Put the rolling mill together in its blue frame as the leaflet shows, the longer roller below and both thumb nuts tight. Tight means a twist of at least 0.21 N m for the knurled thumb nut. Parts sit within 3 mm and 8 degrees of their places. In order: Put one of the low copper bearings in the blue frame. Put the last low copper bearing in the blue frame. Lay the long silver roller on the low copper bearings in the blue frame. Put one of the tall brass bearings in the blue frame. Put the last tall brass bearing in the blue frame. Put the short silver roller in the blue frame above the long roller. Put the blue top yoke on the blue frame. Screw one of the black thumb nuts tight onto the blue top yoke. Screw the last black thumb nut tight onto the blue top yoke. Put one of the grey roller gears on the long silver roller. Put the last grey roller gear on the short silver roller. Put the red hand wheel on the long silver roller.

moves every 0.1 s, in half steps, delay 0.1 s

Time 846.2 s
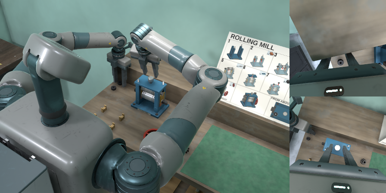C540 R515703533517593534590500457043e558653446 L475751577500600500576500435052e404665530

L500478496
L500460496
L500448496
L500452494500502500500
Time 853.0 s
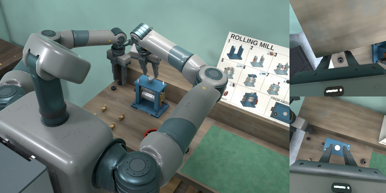C540 R515703533517593534590500457043e558653446 L475748578500600500576500435052e404663530

hold
hold
L500500496
hold
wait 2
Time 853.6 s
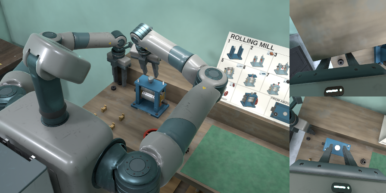C540 R515703533517593534590500457043e558653446 L475751578500600500576500435052e404665530

L500476496
L500456498
L500446498
L500452494e520476501
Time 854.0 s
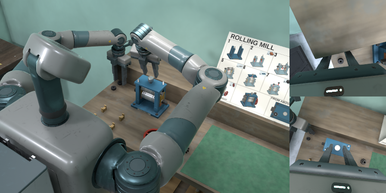C540 R515704533517593534590500457043e558653446 L475748578500600500576500435052e404664530

L500468494e518484499
L500482496
hold
hold
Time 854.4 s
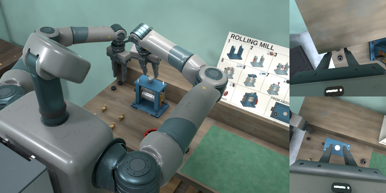C540 R515704533517593534590500457043e558652446 L475742577500600500576500435052e403660530

hold
hold
L500520496
L500540496
L500552494
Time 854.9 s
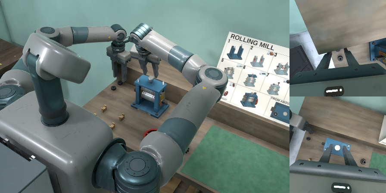C540 R515703533517593534590500457043e558652446 L475742578500600500576500435052e403660530

L500546494
L500530496
hold
L498504496
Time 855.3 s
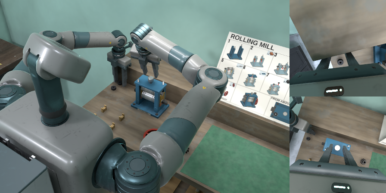C540 R515704533517593534590500457043e558653446 L475751577500600500576500434052e404664530

hold
hold
hold
L500478496
L500458496
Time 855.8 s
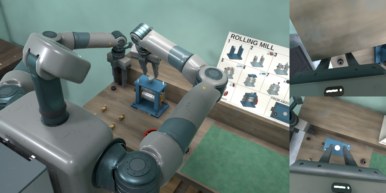C540 R515703533517593534590500457043e558653446 L475751577500600500576500435052e404664530

L500446498
L498452498
L500466498
hold
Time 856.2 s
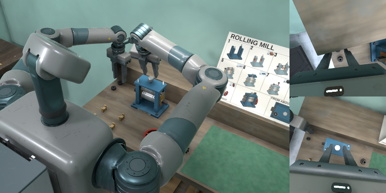C540 R515703533517593534590500457043e558653446 L475743577500600500576500435052e403661530

L500494496
hold
hold
L498520496
L496540496
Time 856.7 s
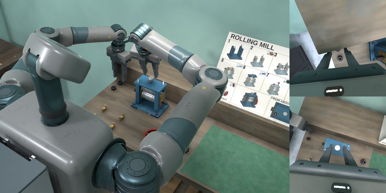C540 R515703533517593534590500457043e558653446 L475742577500600500576500435052e403660530

L496550494
L498544494
L500526496
L500514496
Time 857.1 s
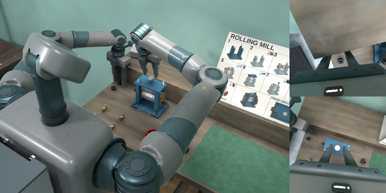C540 R515704533517593534590500457043e558653446 L474749577500600500576500435052e404663530

hold
hold
hold
L498478496
L498458496
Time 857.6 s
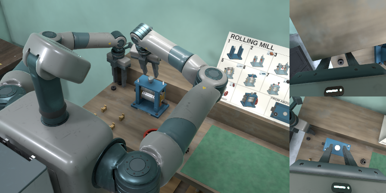C540 R515703533517593534590500457043e558653446 L474751577500600500576500435052e404665530

L500444496
L502448496
L502464496
hold
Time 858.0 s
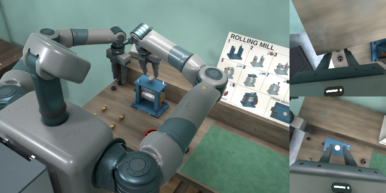C540 R515703533517593534590500457043e558653446 L474745577500600500576500434052e403661530

hold
hold
L500520498
L500540498
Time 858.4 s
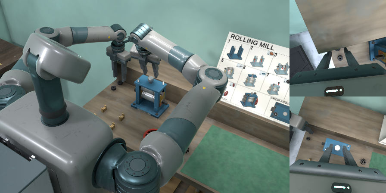C540 R515703533517593534590500457043e558653446 L475742577500600500576500435052e403660530

L500550498
L500544496
L500526496
hold
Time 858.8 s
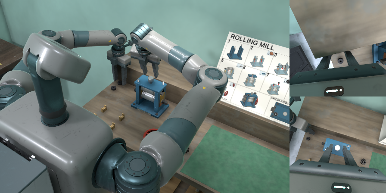C540 R515704533517593534590500457043e558653446 L475748577500600500576500435052e404664530

hold
L500500496
hold
hold
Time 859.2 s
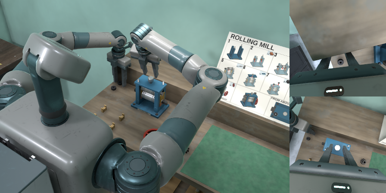C540 R515703533517593534590500457043e558652446 L475751577500600500576500435052e404665530

hold
L500478496
L500460496
L500448496
L500454494
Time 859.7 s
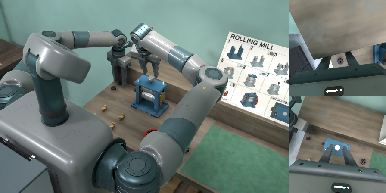C540 R515704533517593534590500457043e558653446 L475749577500600500576500435052e404663530

L500468496502500502500
hold
hold
hold
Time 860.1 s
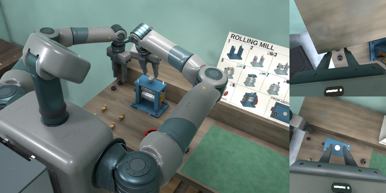C540 R515703533517593534590500457043e558653446 L475742577500600501576501435052e403660530

hold
hold
L498498496
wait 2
L498520496
L496540496498500500500
L496550496
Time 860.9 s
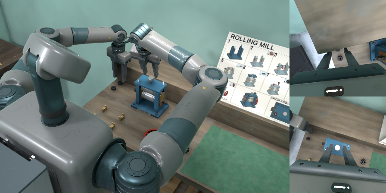C540 R515703533517593534590500457043e558653446 L475744577499600501576501435052e403660530

L498544496
L500528496
hold
hold
